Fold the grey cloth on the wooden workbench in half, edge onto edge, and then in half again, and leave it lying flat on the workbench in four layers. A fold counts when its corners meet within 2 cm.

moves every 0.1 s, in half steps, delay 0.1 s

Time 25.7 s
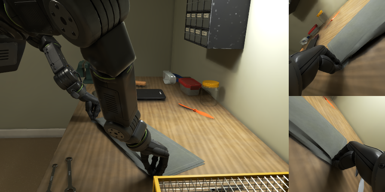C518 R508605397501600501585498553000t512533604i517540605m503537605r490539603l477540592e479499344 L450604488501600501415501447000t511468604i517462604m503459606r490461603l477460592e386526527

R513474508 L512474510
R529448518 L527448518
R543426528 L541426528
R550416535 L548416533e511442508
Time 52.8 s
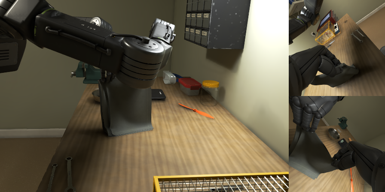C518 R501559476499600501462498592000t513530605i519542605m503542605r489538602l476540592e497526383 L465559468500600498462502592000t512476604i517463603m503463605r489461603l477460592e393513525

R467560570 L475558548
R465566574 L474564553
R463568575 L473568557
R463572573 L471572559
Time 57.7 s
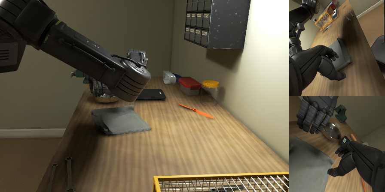C518 R485584505500600502480498598057t513505605i518574606m503575606r489575603l477576592e491543408 L447584513501600499445501584056t512495605i518426605m503426605r489426602l477424591e363525538

R524460373498526502500r500510499 L490460524500474500500i499493499
R524468371498524502500i500504499l499506497 L490466524500476500500i500495499r500494500
R524472371498524502500l499504498 L488472524500476500500
R524478369496522501500 L490478526500476500500
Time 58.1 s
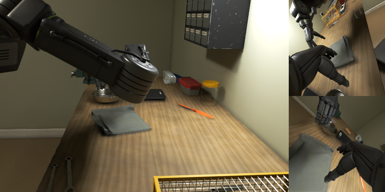C518 R489577485500600502494498600080t513490603i518589604m503589606r489589602l477585587e494536386 L445577517500600499433501574081t512510603i518413605m503411605r489412603l477413586e359520540

R524482369496522501500 L488482526500476500500
R524488371496524501500 L488488526500476500500
R523490375498524500500 L488490528500476500500
R520494385498522500500 L490494526500478500500
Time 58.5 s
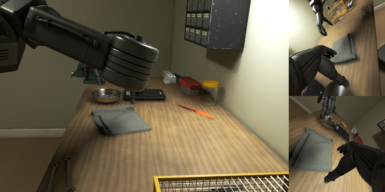C518 R493574463500600501508499600080t513490603i518589604m503589606r489590602l476588586e492522366 L444574521500600499424501565081t512510603i518411604m503411605r489410603l477413586e354518541

R516494400498518500500 L491496522500482500500
R511496429498514500500 L492498515500488500500
R506498461
hold
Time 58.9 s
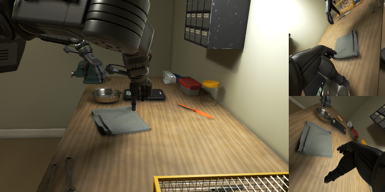C518 R496573446501600500519499598080t513490603i518589604m503589606r489590602l476588586e487503354 L443573525500600499417501556081t512510603i518411604m503411605r489410603l477413586e352517542

hold
hold
hold
hold
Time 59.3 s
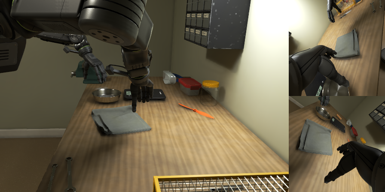C518 R496573445500600500521500598080t513490603i518589604m503589606r489590602l476588586e487500353 L443573525500600499416500555081t512510603i518411604m503411605r489410603l477413586e351517542

hold
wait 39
L523502492t500490501i500508501m500505500r500505500l500504502
L550508486500504500500t500485501i500514501m500510500r500511500l500508504
L572512480500506500500t500485501i500514501m500511500r500511500l500508504
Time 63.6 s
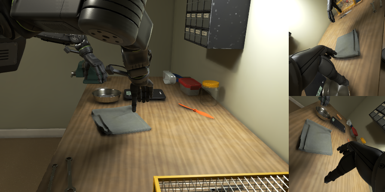C518 R496573445500600500521500598080t513490603i518589604m503589606r489590602l476588586e487500353 L444573525500600499416501555079t512505604i518415605m503413605r489413603l477415587e352517541

L580516479502506500500t500487500i500512500m500511500r500510499l500506503
L582518479502506498500t500494500i500505500m500512500r500511500l500508502
L582522479502508498500t500495500i500504500m500510500r500510500l500510502
L578528479500508498500i500504500m500505500r500505500l500504501
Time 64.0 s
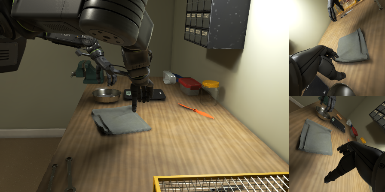C518 R496573445500600500521500598080t513490603i518589604m503589606r489590602l476588586e487500353 L458576522500600499419500558051t512491604i518429605m503428606r489427602l477425591e365519538

L576534480500510498500t500497500i500501500m500499500r500503500l500503500
L572542480500510498500t501492500i500503500m500500499
L568548483502510498500t500499500i500501500m500501500
L558558485502510498500t500496500i500504500m500504500
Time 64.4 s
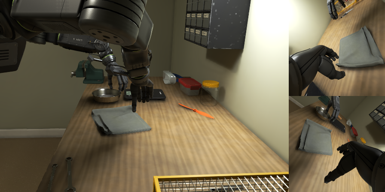C518 R496573445500600500521500598080t513490603i518589604m503589606r489590602l476588586e487500353 L471582518500600498422501563043t513486604i518432605m503430605r489431602l477430592e380524531

L547564488502510498500t500504500i500501500m500502500
L529566491t500503500
L516562497i500499500
L505552503
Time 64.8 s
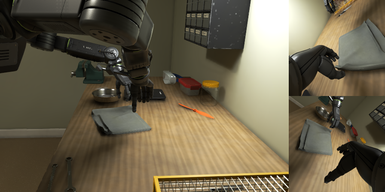C518 R496573445500600500521500598080t513490603i518589604m503589606r489590602l476588586e487500353 L479593517500600498425501566043t513488604i518433605m503433605r489432602l477430592e392529521

L495544509
L490534516
L487528520
L486522525
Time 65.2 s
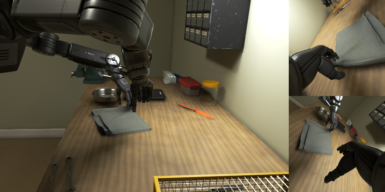C518 R496573445500600500521500598080t513490603i518589604m503589606r489590602l476588586e487500353 L479600518501600499425501567044t513489604i518433605m503433605r489432602l477430592e396533515

L486518525
L487514520
L488510514
hold
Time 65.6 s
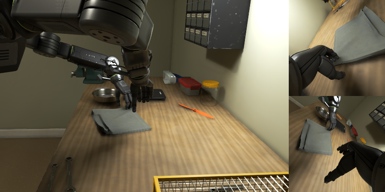C518 R496573445500600500521500598080t513490603i518589604m503589606r489590602l476588586e487500353 L477603522501600499425502567044t513489604i518433605m503433605r489432602l477430592e398534512

hold
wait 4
L494496499
hold
L494496499
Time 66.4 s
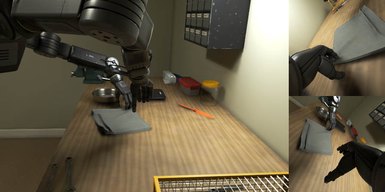C518 R496573445500600500521500598080t513490603i518589604m503589606r489590602l476588586e487500353 L477604523501600499425501567044t513489604i518433605m503433605r489432602l477430592e399534511

hold
hold
hold
L494480499
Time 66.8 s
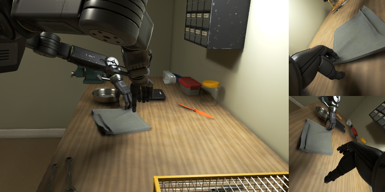C518 R496573445500600500521500598080t513490603i518589604m503589606r489590602l476588586e487500353 L477604523501600499425501567044t513489604i518433605m503433605r489432602l477430592e398534511

L488460500
L476438502500496500500
L462426502500494500500
R496498499 L444418503500490500500
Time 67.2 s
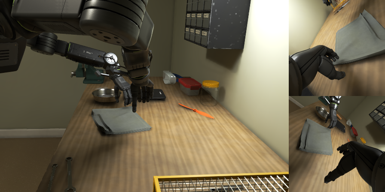C518 R496573445500600500521500598080t513490603i518589604m503589606r489590602l476588586e487500353 L475597523501600500425501566044t513489604i518433605m503433605r489432602l477430592e393532518

L427416501500488500500
L415418501498488500500
L407422501498488500500
L401426504498490500500
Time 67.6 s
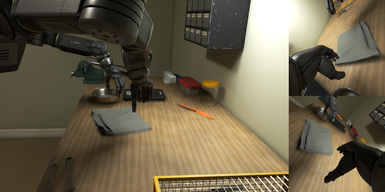C518 R496573444500600500521500598080t513490603i518589604m503589606r489590602l476588586e487500353 L464584524501600501421500561044t513489604i518433605m503433605r489432602l477430592e377526532

L399432504498490502500
L401440504498492502500
L409448502498492502500
L436466502
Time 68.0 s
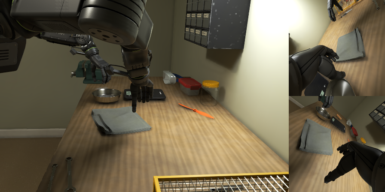C518 R496573444500600500521500598080t513490603i518589604m503589606r489590602l476588586e487500353 L448573525501600501417500556044t513489604i518433605m503433605r489432602l477430592e359519540

L464482502
hold
hold
hold
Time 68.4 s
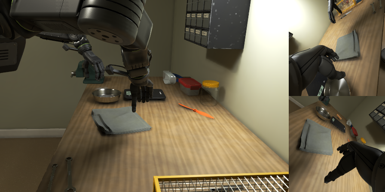C518 R496573445500600500521500598080t513490603i518589604m503589606r489590602l476588586e487500353 L442570525500600500416500555044t513489604i518433605m503433605r489432602l477430592e351516542

L498498498
hold
hold
hold
hold
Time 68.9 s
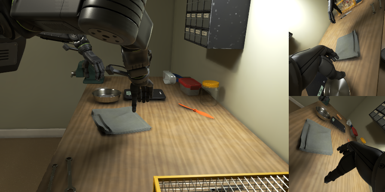C518 R496573445500600500521500598080t513490603i518589604m503589606r489590602l476588586e487500353 L442570525500600500416500555044t513489604i518433605m503433605r489432602l477430592e351516542

hold
hold
hold
hold
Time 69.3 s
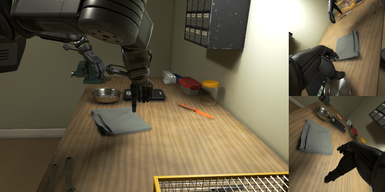C518 R496573445500600500521500598080t513490603i518589604m503589606r489590602l476588586e487500353 L443570525500600500416500555044t513489604i518433605m503433605r489432602l477430592e351516542

hold
hold
